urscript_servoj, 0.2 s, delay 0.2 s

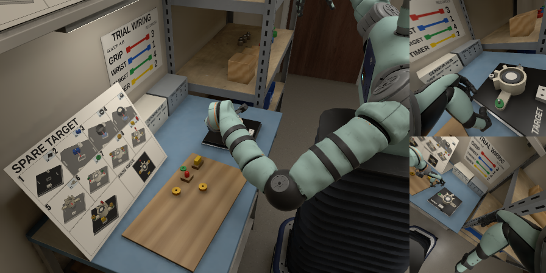R joints 119 83 -54 132 -104 134 -135, 267 -183 434, -34 7 -94, 92 -19 -34, 81, tips 13 -10 103, 18 89 104, 3 90 105. L joints 44 41 -40 99 82 -68 46, 498 75 76, -23 -35 -91, -87 49 4, 20, tips 13 -16 91, 14 -62 92, 5 -36 62. Torso joints 256. Base. Camera 274 894 712, 26 -75 -61, -95 -32 0
servoj([2.0833, 1.4493, -0.9425, 2.3019, -1.8161, 2.3335, -2.3598]) # right
rq_move(0) # right
set_thumb([0.013, -0.010, 0.103]) # right
set_index([0.018, 0.089, 0.104]) # right
set_middle([0.003, 0.090, 0.105]) # right
servoj([0.7759, 0.7203, -0.7053, 1.7285, 1.4356, -1.1931, 0.8086]) # left
rq_move(190) # left
set_thumb([0.013, -0.016, 0.091]) # left
set_index([0.014, -0.062, 0.092]) # left
set_middle([0.005, -0.036, 0.062]) # left
set_torso([0.256])
set_base([0.000, 0.000, 0.0000])

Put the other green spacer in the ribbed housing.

set_middle([0.003, 0.089, 0.105]) # right
servoj([0.8198, 0.8145, -0.7107, 1.7325, 1.2855, -1.2819, 0.9343]) # left
set_index([0.013, -0.062, 0.091]) # left
